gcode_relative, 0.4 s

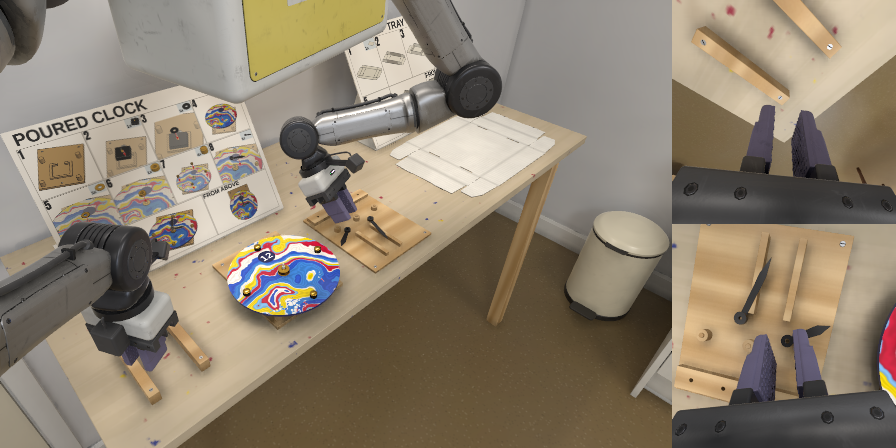R -1 -186 51, -56 -8 -83, -14 99 0, 20. L 19 271 95, 0 0 -100, -96 -29 0, 20. Base. Camera -399 448 624, 43 -65 -63, -83 -56 1

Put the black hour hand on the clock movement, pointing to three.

T1 G91 G1 X-3.4 Y1.4 Z-2.4 A0.0 B0.1 C10.2 S19.8
